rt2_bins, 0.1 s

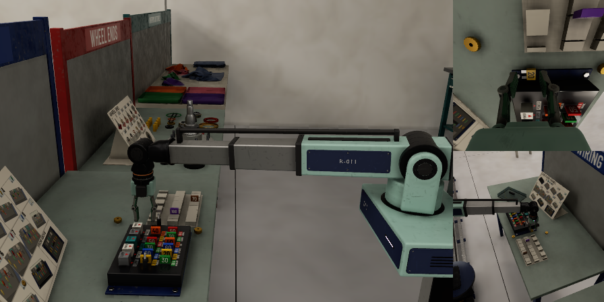R 825 -199 906, 0 0 -100, -100 -1 0, 42. Base. Camera 556 1092 1578, 0 -95 -32, -100 -1 2

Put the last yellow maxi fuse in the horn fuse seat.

0 128 128 128 128 128 128 144 128 128 128
